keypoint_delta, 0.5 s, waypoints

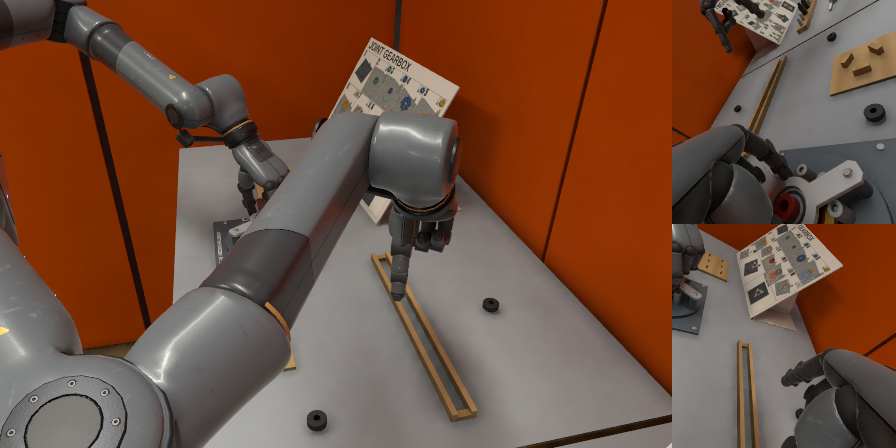R 95 396 559, -1 100 0, 36 0 93, 71, tips 17 -13 122, 29 105 124, 6 44 75, -13 40 66. L -124 495 843, 3 100 3, -78 1 62, 36, tips 17 -9 124, 26 -78 125, 6 -45 63, -14 -43 57. Base. Camera 559, 0 52 85, 100 0 0

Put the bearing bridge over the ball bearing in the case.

R423503543530500519471500479t499520502i498482501m500500500r500500500 L500477510497500500504500495t500503500i500497500m500500500r500500500 B500500500
